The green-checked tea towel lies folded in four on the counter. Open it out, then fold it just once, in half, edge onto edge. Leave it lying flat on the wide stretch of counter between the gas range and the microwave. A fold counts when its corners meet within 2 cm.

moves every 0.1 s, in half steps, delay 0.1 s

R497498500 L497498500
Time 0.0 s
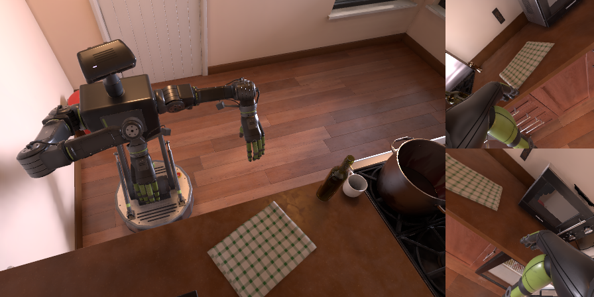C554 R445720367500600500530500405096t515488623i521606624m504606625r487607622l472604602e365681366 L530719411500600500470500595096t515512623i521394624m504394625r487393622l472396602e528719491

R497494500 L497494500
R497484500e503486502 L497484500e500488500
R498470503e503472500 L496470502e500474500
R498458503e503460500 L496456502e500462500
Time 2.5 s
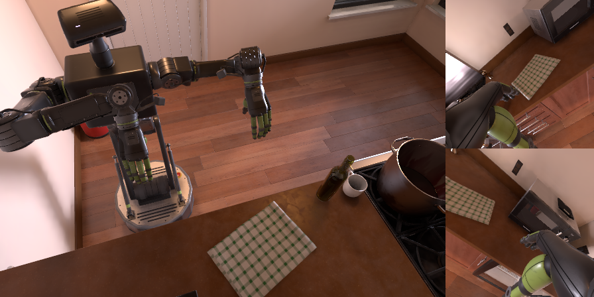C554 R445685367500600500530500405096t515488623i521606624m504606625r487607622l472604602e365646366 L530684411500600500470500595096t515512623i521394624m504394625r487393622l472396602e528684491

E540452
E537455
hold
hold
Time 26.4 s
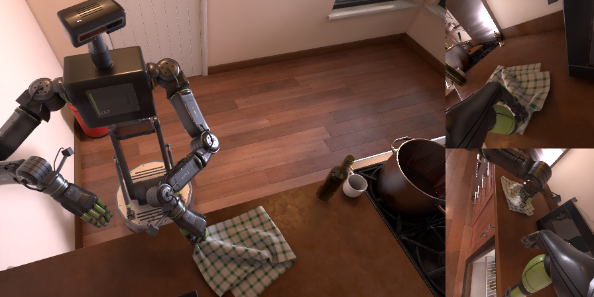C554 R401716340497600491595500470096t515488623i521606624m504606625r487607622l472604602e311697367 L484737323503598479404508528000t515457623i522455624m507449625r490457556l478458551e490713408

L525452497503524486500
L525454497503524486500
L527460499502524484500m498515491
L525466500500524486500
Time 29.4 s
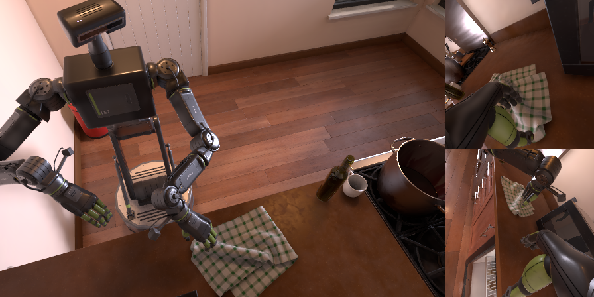C554 R401716340497600491595500470096t515488623i521606624m504606625r487607622l472604602e311697367 L486735321499600492408502539058t515489625i521417625m504416625r488416622l473417611e489708405

L497530503l499497499
L499530501
L500530503l499497498
L500528503l499497498
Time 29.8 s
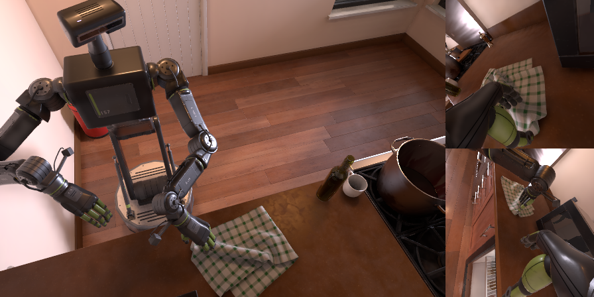C554 R401716340497600491595500470096t515488623i521606624m504606625r487607622l472604602e311697367 L486742321498600493408501538059t515490625i521417625m504416625r488416622l473417611e487711406

L501526501l499497498
L500522503l499496498
L500520503l499496498
L500518503
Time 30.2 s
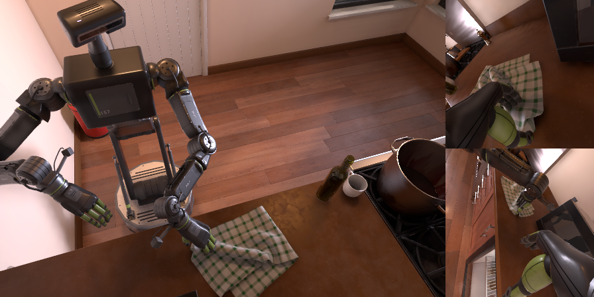C554 R401716340497600491595500470096t515488623i521606624m504606625r487607622l472604602e311697367 L486749321498600493408501538059t515490625i521417625m504416625r488416622l473418611e487714407

L500514503
L500508503
hold
hold
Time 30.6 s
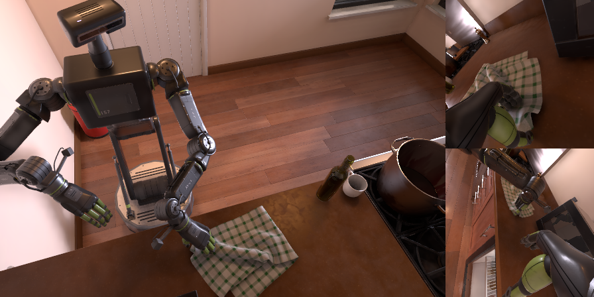C554 R401716340497600491595500470096t515488623i521606624m504606625r487607622l472604602e311697367 L485752321498600493408501538059t515490625i521417625m504416625r488416622l473417611e486715407

hold
hold
hold
L501496501
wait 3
Lt500495500i500505500m500505500r500505500l499497498
L500500503l499497498
L500502503i500505500m500505500r500505500l499497498
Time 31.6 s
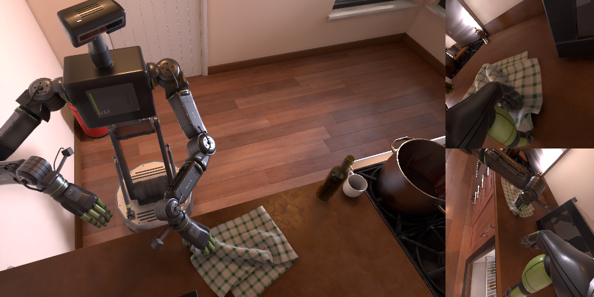C554 R401716340497600491595500470096t515488623i521606624m504606625r487607622l472604602e311697367 L486752321498600493408501538056t515489625i521418625m504417625r488417622l473417611e486715407

Lt500496500i500505500m500505500r500505500l499496498
Lt500496500i500505500m500505500r500505500l499496498
Lt500496500i500505500m500505500r500505500l499493498
Lt500496500i500505500m500505500r500505500l500492498
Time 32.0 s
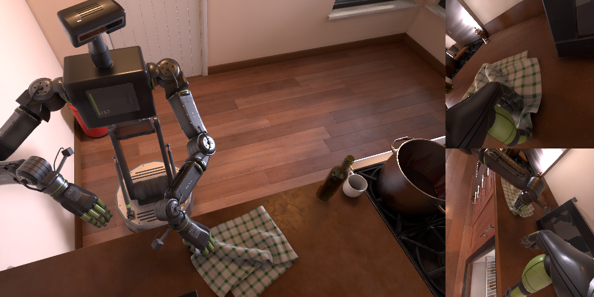C554 R401716340497600491595500470096t515488623i521606624m504606625r487607622l472604602e311697367 L486753321498600493408501538044t515483625i521425625m504424625r488424622l473417611e486715407

Lt500495500i500505500m500505500r500505500
Li500505500m500505500r500505500
Lt500495500i500505500m500505500r500505500
Lt500495500i500505500m500505500r500505500
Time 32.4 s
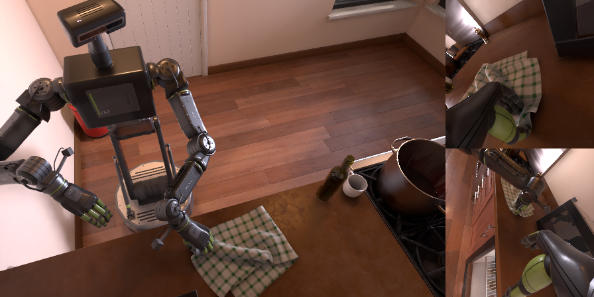C554 R401716340497600491595500470096t515488623i521606624m504606625r487607622l472604602e311697367 L485753321498600493408501538032t515478625i521431625m504431625r488430622l473410609e486715407

Lt500495500i500505500m500505500r500505500
Lt499495500i500505500m500505500r500505500
Lt499495500i500505500m500505500r500505500
Lt500495500i500506500m500505500r500505500
